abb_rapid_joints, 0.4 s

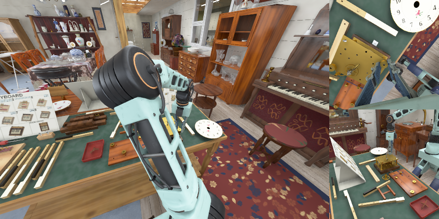R joints -37 31 -76 112 34 64 173, 415 -160 120, 0 0 -100, -72 -69 0, 25. Torso joints 230. Base. Camera 2 102 603, 76 -30 -58, -37 -93 0
MoveAbsJ [-37.3,31.2,-76.2,112.3,34.0,63.9,173.1], vmax, fine, tool0;
g_MoveTo 24.6;
Set_torso [230.0];
Set_base [0.0,0.0,0.0];

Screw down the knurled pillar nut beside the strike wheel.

MoveAbsJ [-38.7,35.1,-80.2,112.3,38.3,66.4,173.6], vmax, fine, tool0;
g_MoveTo 0.0;
Set_base [-0.2,0.0,0.0];
